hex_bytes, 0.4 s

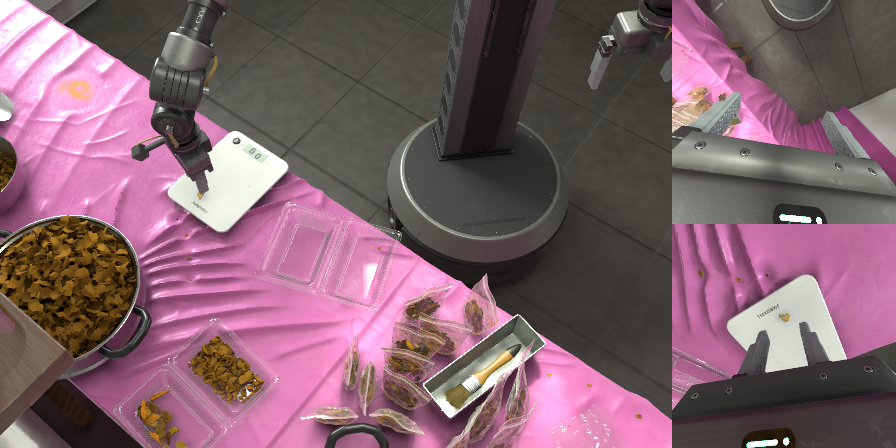R -303 1175 826, 0 100 0, -57 0 82, 42. L 459 856 795, 0 100 0, 99 0 12, 110. Camera 1255, -1 85 52, 100 2 0

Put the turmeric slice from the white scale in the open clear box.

8038098D6800800800A5B800800800800800800000
